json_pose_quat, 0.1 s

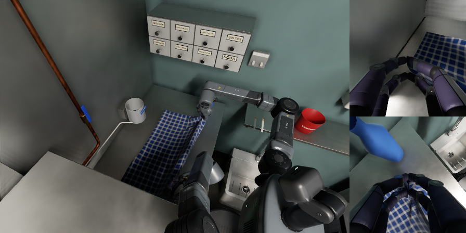R 451 -605 127, 2 -39 -92, -80 55 -25, 0, tips 22 -5 177, 22 8 178, -22 9 177, -22 -10 177. L 473 -24 116, 64 40 -66, 45 -89 -10, 0, tips 22 7 177, 22 -11 178, -22 -6 176, -22 6 176. Camera 364 235 1078, 22 -60 -77, -93 -36 1
{"right": {"position": [0.451, -0.605, 0.127], "rotation": [0.081, 0.439, -0.876, 0.182], "gripper": 0.000, "thumb": [0.022, -0.005, 0.177], "index": [0.022, 0.008, 0.178], "middle": [-0.022, 0.009, 0.177], "ring": [-0.022, -0.010, 0.177]}, "left": {"position": [0.473, -0.024, 0.116], "rotation": [0.140, -0.890, -0.193, -0.389], "gripper": 0.000, "thumb": [0.022, 0.007, 0.177], "index": [0.022, -0.011, 0.178], "middle": [-0.022, -0.006, 0.176], "ring": [-0.022, 0.006, 0.176]}}

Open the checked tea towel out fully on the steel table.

{"right": {"position": [0.412, -0.606, 0.094], "rotation": [0.124, 0.435, -0.881, 0.138], "thumb": [0.022, 0.022, 0.161], "index": [0.022, -0.032, 0.153], "middle": [-0.022, -0.027, 0.155], "ring": [-0.022, 0.027, 0.155]}, "left": {"position": [0.437, -0.025, 0.091], "rotation": [0.140, -0.898, -0.197, -0.368], "thumb": [0.022, -0.021, 0.161], "index": [0.022, 0.029, 0.154], "middle": [-0.022, 0.028, 0.154], "ring": [-0.022, -0.028, 0.154]}}
